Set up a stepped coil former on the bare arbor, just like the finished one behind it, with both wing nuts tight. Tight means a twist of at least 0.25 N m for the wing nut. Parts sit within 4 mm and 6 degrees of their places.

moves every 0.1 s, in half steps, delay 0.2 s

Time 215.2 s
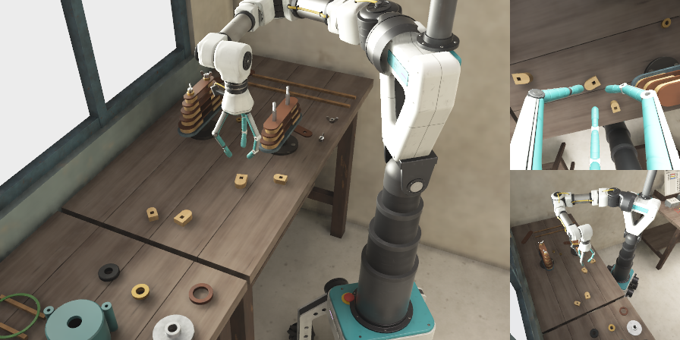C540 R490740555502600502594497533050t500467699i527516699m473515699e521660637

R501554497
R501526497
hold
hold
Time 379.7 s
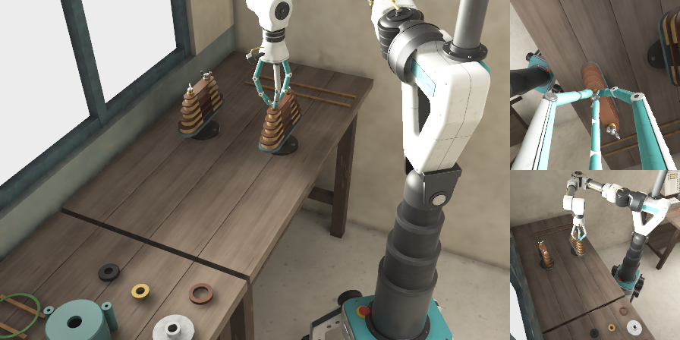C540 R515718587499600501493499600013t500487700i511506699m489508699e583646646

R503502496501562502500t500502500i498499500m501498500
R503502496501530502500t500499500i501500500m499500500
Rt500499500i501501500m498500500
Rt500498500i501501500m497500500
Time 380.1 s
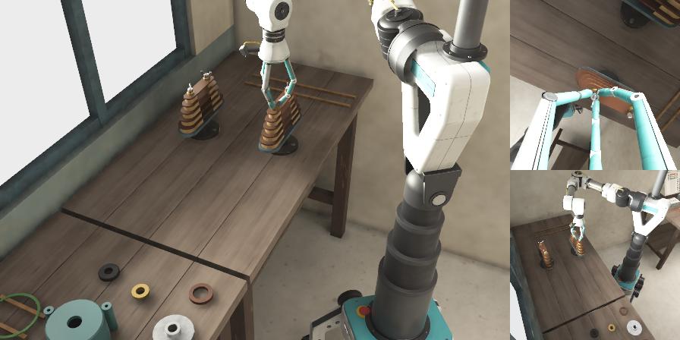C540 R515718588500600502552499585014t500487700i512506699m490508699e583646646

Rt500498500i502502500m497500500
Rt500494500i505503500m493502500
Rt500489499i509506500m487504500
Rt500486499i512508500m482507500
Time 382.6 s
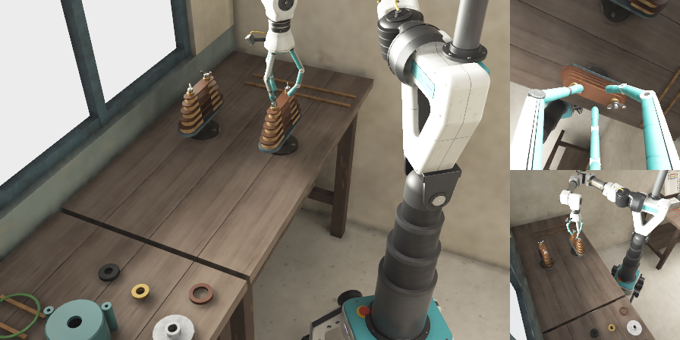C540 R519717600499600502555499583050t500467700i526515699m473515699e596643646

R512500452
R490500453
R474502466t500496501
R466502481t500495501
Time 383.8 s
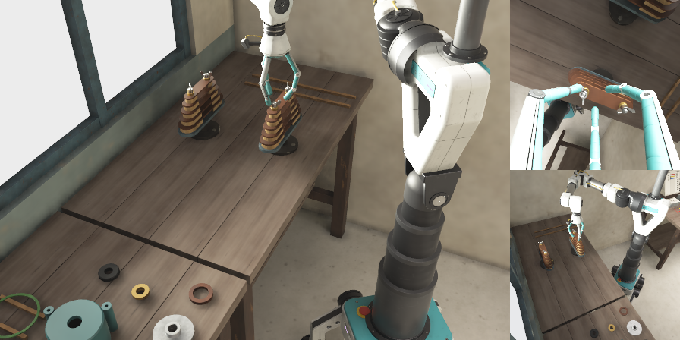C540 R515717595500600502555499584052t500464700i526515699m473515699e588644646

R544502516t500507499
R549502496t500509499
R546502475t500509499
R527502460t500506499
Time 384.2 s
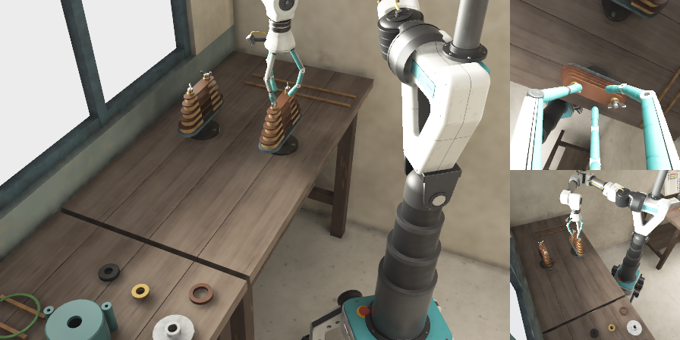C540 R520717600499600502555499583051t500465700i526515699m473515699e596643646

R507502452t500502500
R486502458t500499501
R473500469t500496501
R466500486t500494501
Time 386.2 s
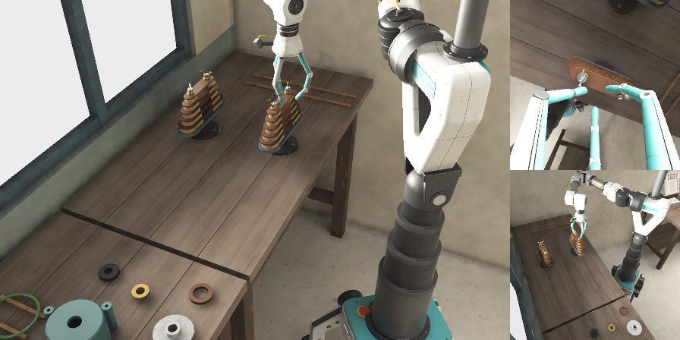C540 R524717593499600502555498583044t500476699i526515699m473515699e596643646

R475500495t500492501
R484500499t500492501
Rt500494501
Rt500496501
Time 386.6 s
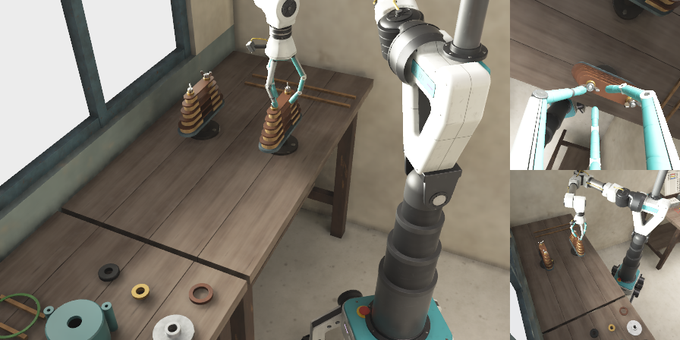C540 R519717590500600502555498584046t500472699i526515699m473515699e589644646

hold
hold
R499502498500526500500
R499502494500556500500t500499500
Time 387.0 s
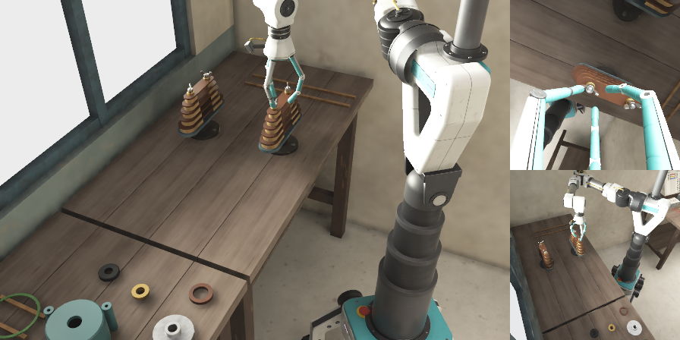C540 R518717590500600502555499584049t500468700i526515699m473515699e588645646

R499502494500586500500
R501502493500604500500
R503500496500614500500e504502498
R504500496500618500500t500500501
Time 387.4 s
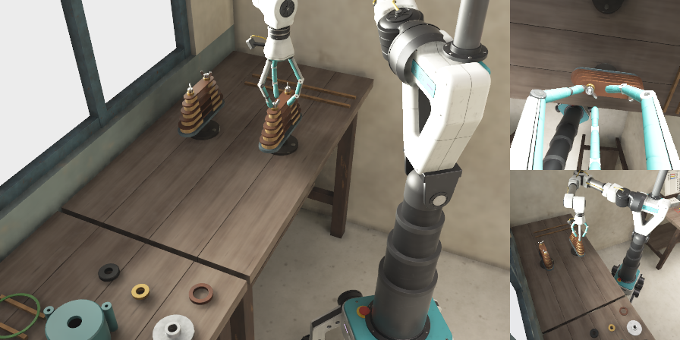C540 R518718590501600502581499559049t500468700i526515699m473515699e587644646

R509500496500618500500t500501500
R513502494500618500500
R515502490502618499500
R515502486502618499500t500502499e505502502
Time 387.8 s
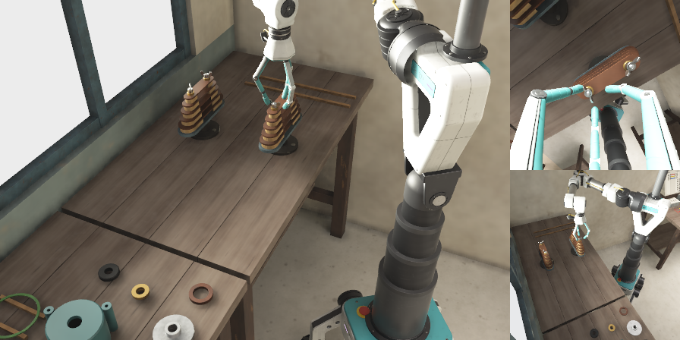C540 R519717590501600501600499492049t500468700i526515699m473515699e588645646

R512502479500620500500t500503499e495506498
R509502473499620498500
R505502471499620498500t500504499
R499502467499618498500t500505499
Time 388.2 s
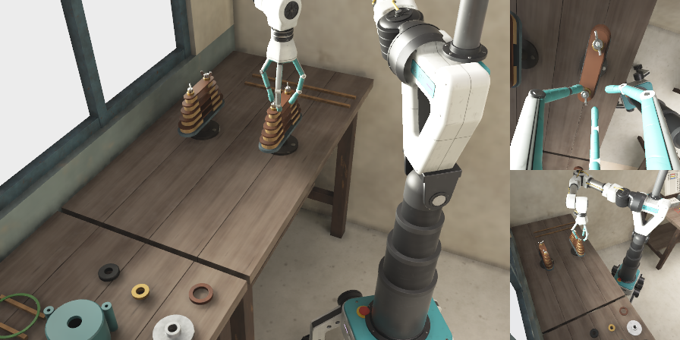C540 R521718587501600500569499427050t500466700i526515699m473515699e587645646

R492502466499618498500t500507499
R484502468499616498500
R480502472500604500500t500509499
R482502478500582500500t500510499
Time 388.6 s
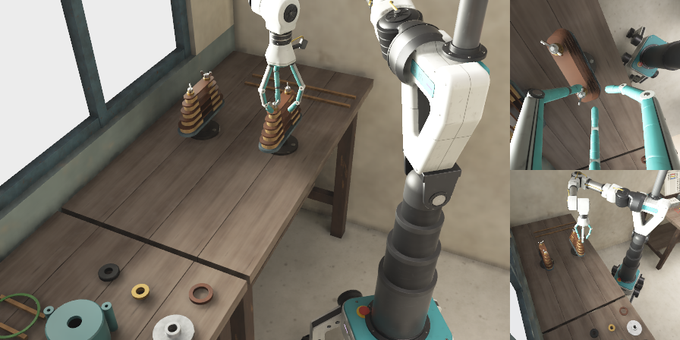C540 R520718582501600498503498400051t500465700i526515699m473515699e581646646

R505500487500532500500t500511499
R528500497500476500500t500512498
R540500523498424501500t500513498e572486507
R536500545498392501500t500511498e590482507
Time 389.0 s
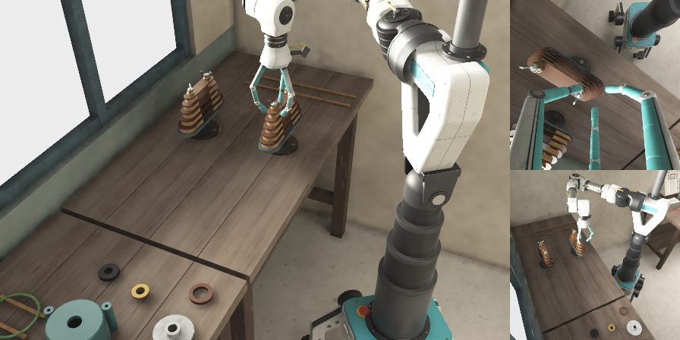C540 R518718580501600499464499407050t500466700i526515699m473515699e575647645

R506500553499374498500t500503500
R477502543500366500500t500494501
R464502522500362500500t500492501
R470502502500362500500
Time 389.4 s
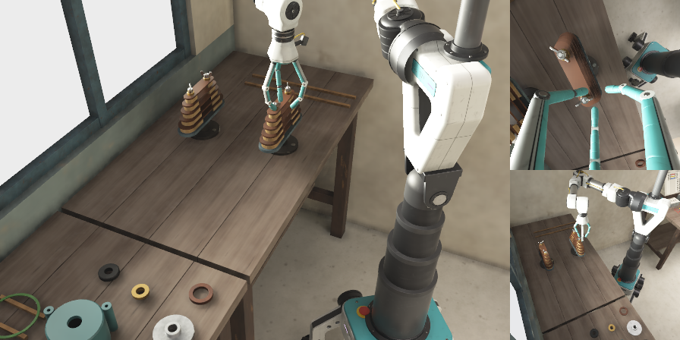C540 R522718587501600499529498404043t500477699i526515699m473515699e586645646

R486500494501362502500
R495500494501362502500
R501500497501362502500e504504500
R503500496501362502500
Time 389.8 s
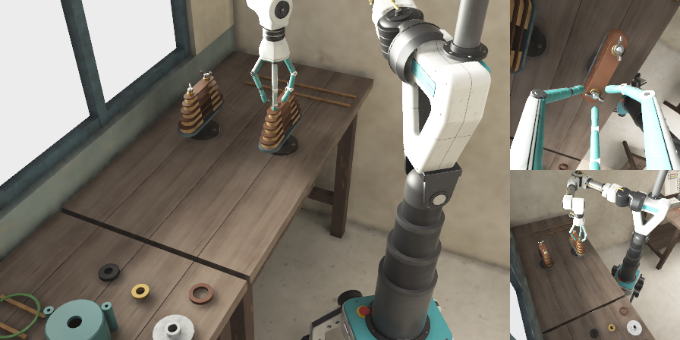C540 R516718589502600500591498459048t500470699i526515699m473515699e583645646

R503500496500362500500
R503502496500362500500
R504502498500362500500
R502500499500362500500
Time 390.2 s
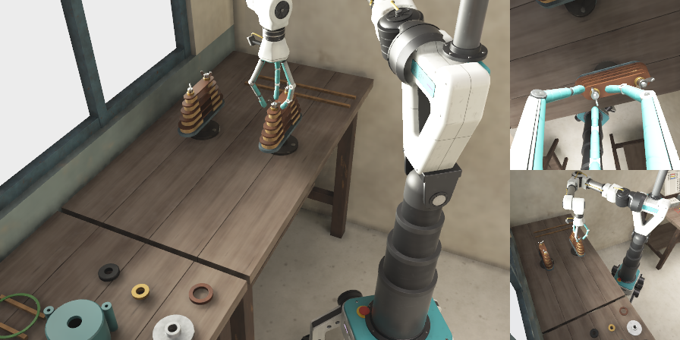C540 R515718589501600502590498543048t500470699i526515699m473515699e583646646

R502498499501364502500e510502502
R501500497500364500500
R503500496500362500500
R503502496500362500500
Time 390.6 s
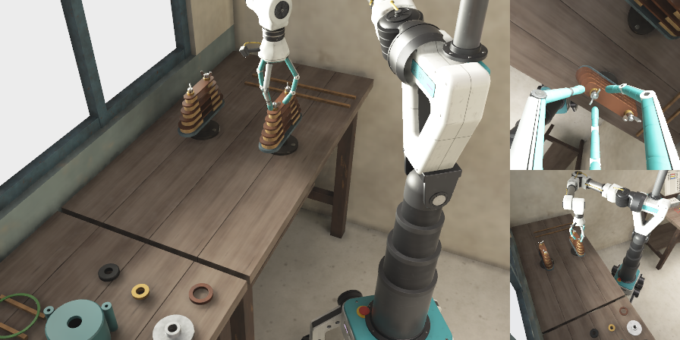C540 R515718588499600502528498596048t500470699i526515699m473515699e582646646

R503500496500362500500
R501502497500362500500
R501500497500364500500e504502500
R502500499500372500500
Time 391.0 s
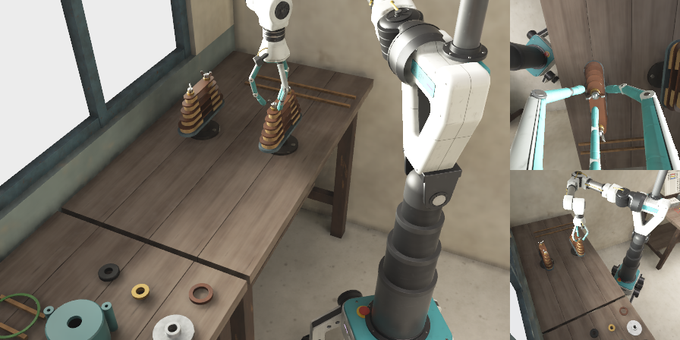C540 R515718587498600501445498584048t500470699i526515699m473515699e582646646

R504500498500410500500
R504502498500454500500
hold
hold
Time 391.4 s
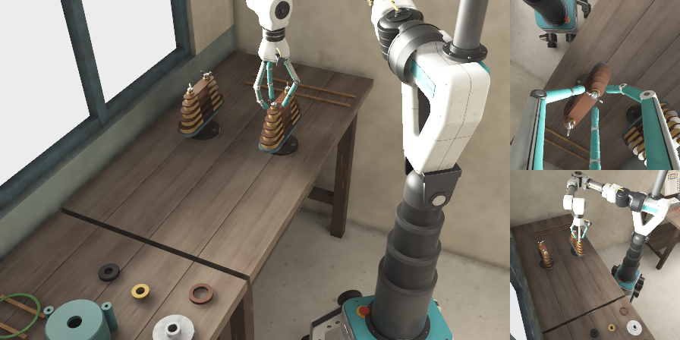C540 R516718587498600499404498529048t500470699i526515699m473515699e582646646

hold
R490500507500486500500
R480500514500474500500
R479500512500480500500
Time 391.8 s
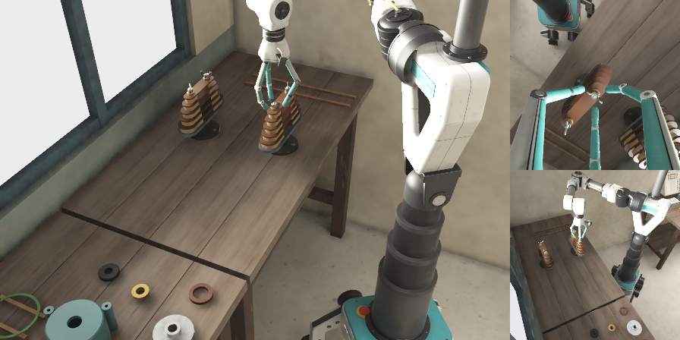C540 R516718587498600499404498526048t500470699i526515699m473515699e582646646

R488502504500500500500
R499500498500524500500
R504500498501542502500
R504500500501560502500
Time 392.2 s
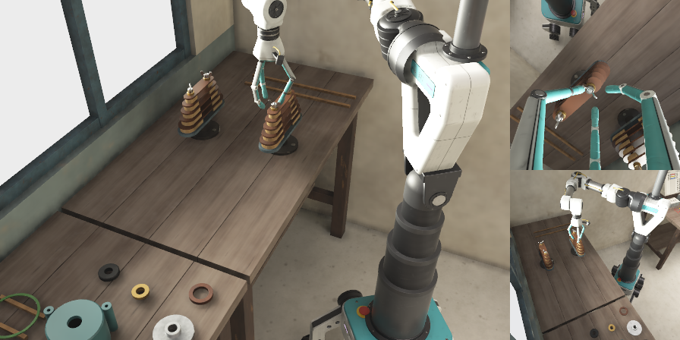C540 R512718589499600499402499519048t500470699i526515699m473515699e581646646

R504500498500570500500
R503500496500576500500
R503500496500578500500
R503500496501580502500e513502503
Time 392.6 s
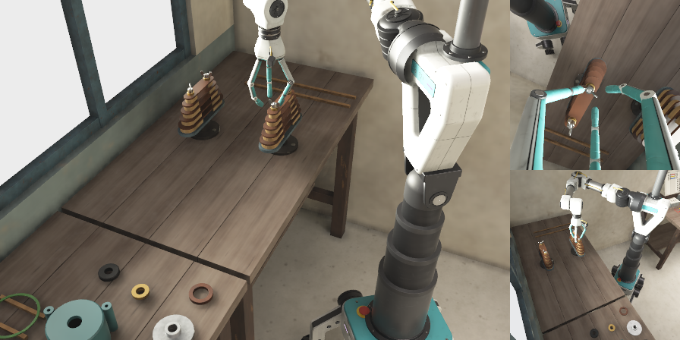C540 R513718590498600500415499553048t500469699i526515699m473515699e582646646

R502500499501582502500
R502500499501586502500
R503500501500594500500
R507500501499608503500
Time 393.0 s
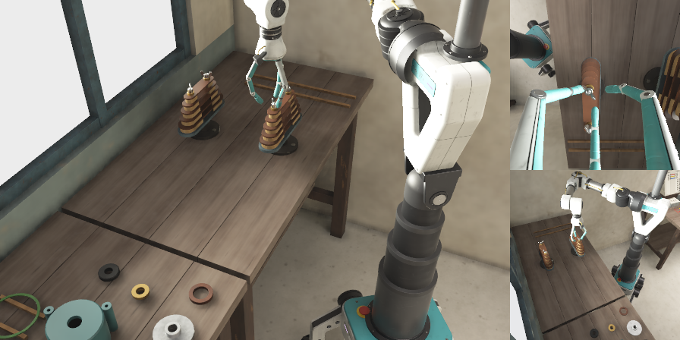C540 R513718591499600501450498586048t500469699i526515699m473515699e582646646

R510500502499622503500
R513500498501630502500t500502500e526498503
R512500496501634502500
R511502495501634502500
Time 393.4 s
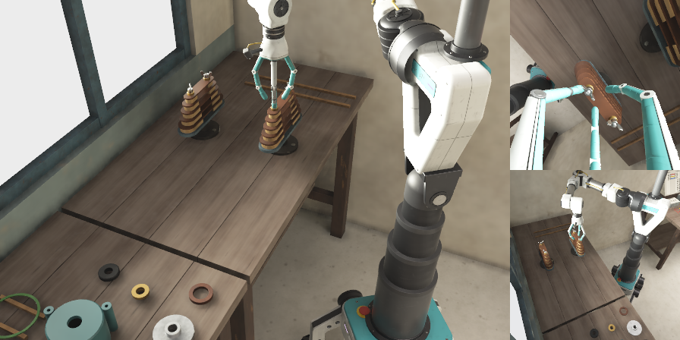C540 R515718592499600502514498599049t500469700i526515699m473515699e585645646

R511502495501632502500
R504502498501618502500
R497502504501598502500
R493502512501564502500
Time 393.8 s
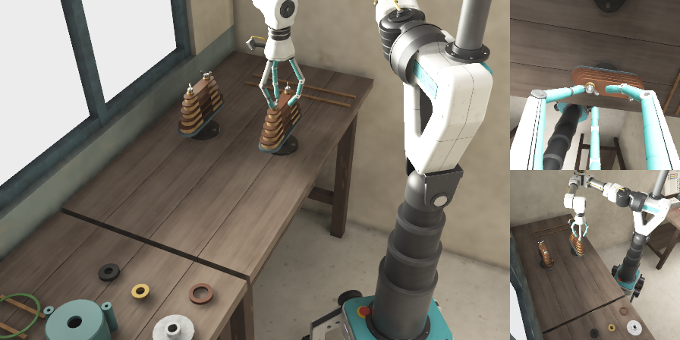C540 R519718589501600502580498560048t500470700i526515699m473515699e587645646

R490502521
hold
Rt500499500
hold
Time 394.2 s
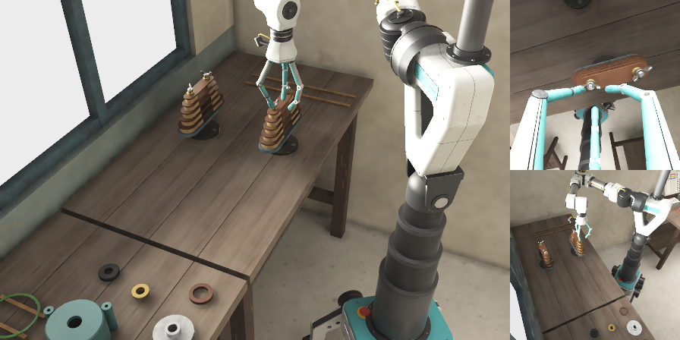C540 R520718587502600501595498532047t500471700i526515699m473515699e588644646

hold
R485502532503480501500t500499499
R482502536504446503500t500498499e505506502
R478502537502410504500e504506500
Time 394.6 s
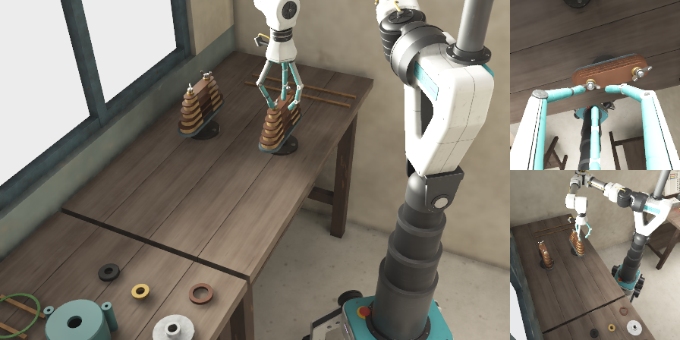C540 R520718587502600501594498533047t500471700i526515699m473515699e588644646

R474502533502390504500e501506502
R470502526501378502500e492506502
R470502515501374502500
R472502503501376502500
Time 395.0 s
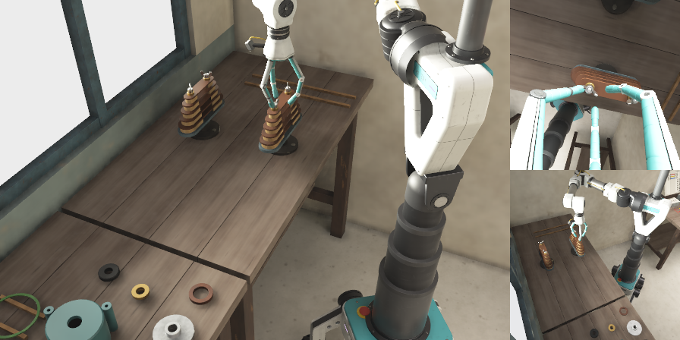C540 R518718591501600501560498580049t500469699i526515699m473515699e588645646

R477498494502388504500
R488494484501424502500t500502500
R498486479501462502500t500497500i504502500m497502500
R507472479t500491500i509505500m492505500
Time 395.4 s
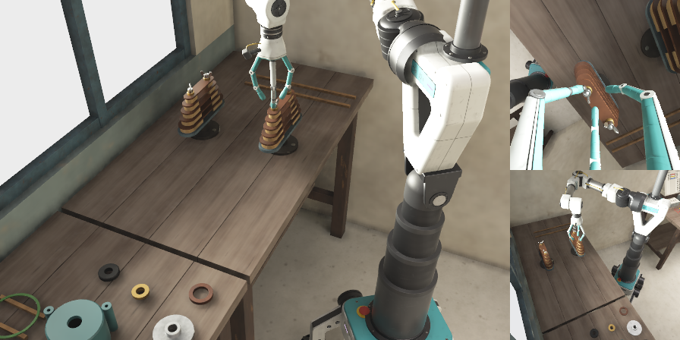C540 R513718591499600502490498600049t500468699i526515699m473515699e584646646

R510458484t500486500i513507500m487507500
R511440495t500484500i515508500m485508500
R513428505t500484500i515508500m485509500
R515412513t500483500i515509500m485509500
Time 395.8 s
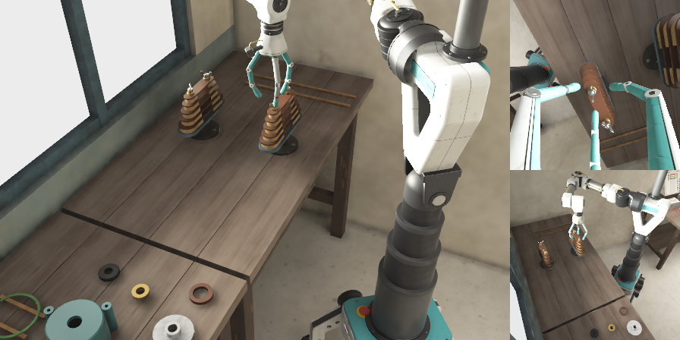C540 R514712588498600502481498598073t500457699i537521699m463521699e582646646

R515404517t500486500i512507500m488507500
R515406517
R514418515
R512440510
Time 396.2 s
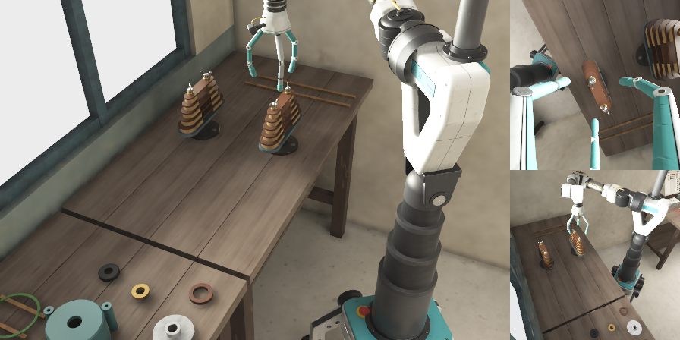C540 R516696591498600501481498598114t500436699i555532700m445532699e583645646

R506464504
R502484499
hold
R502500499
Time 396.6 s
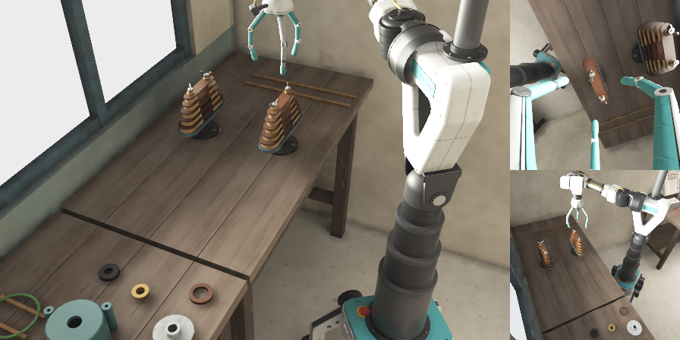C540 R517686593498600501481498598117t500434699i556532700m444532699e583645646

R504500498500500500500
hold
hold
hold
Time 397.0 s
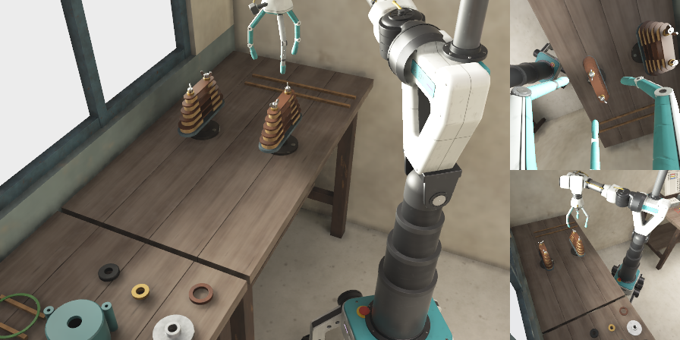C540 R517686593498600501481498598117t500434699i556532700m444532699e582645646

hold
hold
hold
hold
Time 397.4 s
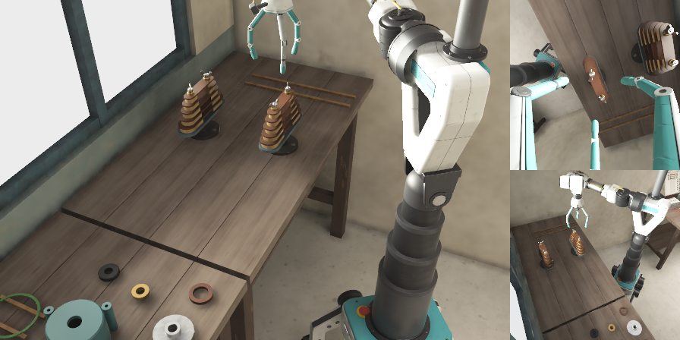C540 R517686593499600501481498598117t500434699i556532700m444532699e582645646

done
